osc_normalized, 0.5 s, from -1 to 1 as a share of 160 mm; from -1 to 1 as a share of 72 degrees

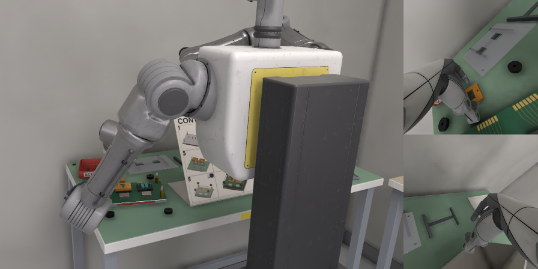R 585 -141 217, 0 0 -100, 56 -83 0, 18, tips 16 26 122, 17 74 124, 7 47 80, -11 44 71. L 617 183 14, -1 -1 -100, -97 26 0, 29, tips 15 -19 122, 16 -82 124, 7 -47 80, -11 -43 71. Base. Camera -638 564 589, 83 -48 -30, -49 -87 4

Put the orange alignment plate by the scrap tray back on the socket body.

[0.000, 0.000, 0.000, 0.000, 0.000, 0.000, 0.64, 0.000, 0.000, 0.000, 0.000, 0.000, 0.000, 0.000, 0.000, 0.000, 0.000, 0.000, 0.000, 0.000, 0.000, -0.024, 0.000, 0.000, 0.000, 0.54, 0.007, -0.032, 0.000, 0.009, 0.028, 0.001, 0.000, 0.000, 0.000, 0.000, 0.000, 0.000, 0.000, 0.000, 0.000]
